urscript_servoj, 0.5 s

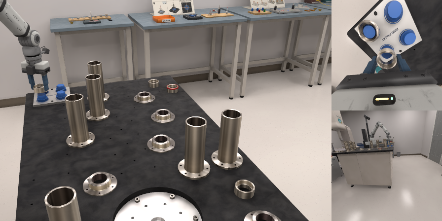R joints 36 50 89 0 41 0, 547 -353 868, 0 0 -100, -58 -81 0, 55. Torso joints 545. Base. Camera -863 -377 1420, 81 -35 -46, -39 -92 -1
servoj([0.6268, 0.8682, 1.5543, -0.0021, 0.7202, -0.0020])
rq_move(126)
set_torso([0.545])
set_base([0.000, 0.000, 0.0000])

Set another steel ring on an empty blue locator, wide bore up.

servoj([0.6270, 0.9180, 1.5464, -0.0022, 0.6784, -0.0020])
rq_move(149)
